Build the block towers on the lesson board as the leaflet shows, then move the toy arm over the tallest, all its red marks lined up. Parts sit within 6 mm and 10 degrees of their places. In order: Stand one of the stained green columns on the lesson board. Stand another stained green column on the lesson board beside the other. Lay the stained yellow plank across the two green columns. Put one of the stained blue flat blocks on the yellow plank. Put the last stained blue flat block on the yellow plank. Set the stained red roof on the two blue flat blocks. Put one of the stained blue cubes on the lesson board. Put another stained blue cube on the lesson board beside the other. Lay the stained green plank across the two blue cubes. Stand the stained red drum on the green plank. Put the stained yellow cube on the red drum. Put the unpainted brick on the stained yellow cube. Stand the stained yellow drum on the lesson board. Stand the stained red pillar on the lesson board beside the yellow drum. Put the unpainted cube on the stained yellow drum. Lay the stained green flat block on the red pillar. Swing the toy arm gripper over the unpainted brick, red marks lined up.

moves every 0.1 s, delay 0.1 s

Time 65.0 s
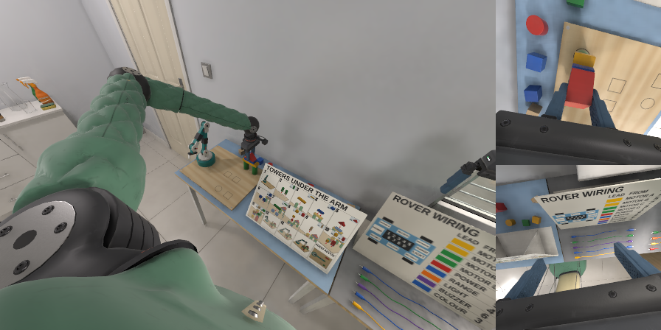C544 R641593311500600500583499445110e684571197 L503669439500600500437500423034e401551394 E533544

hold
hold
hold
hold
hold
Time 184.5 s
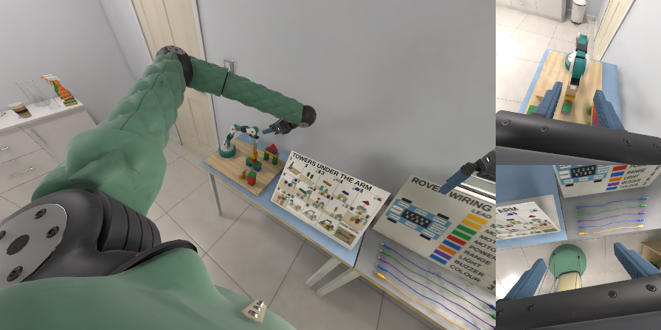C544 R641594311500600500583500445110e684570197 L523619438438560551563500577052e439538401 E533544

hold
hold
hold
hold
hold
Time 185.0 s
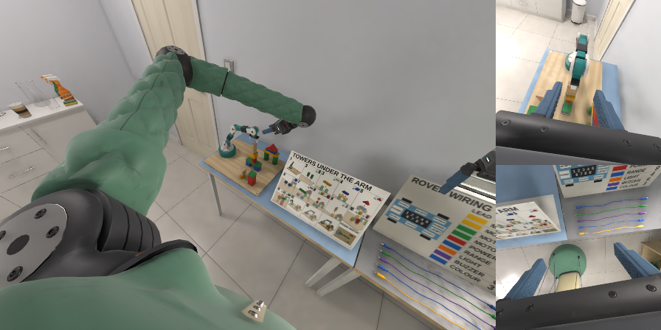C544 R641594311500600500583500445110e684570197 L523619437438560551563500577052e439539401 E533544

hold
hold
hold
hold
hold
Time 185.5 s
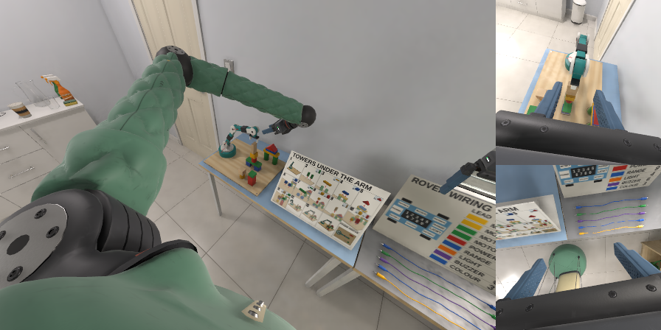C544 R641594311500600500583500445110e684570197 L523619437438560551563500577052e439538401 E533544

done
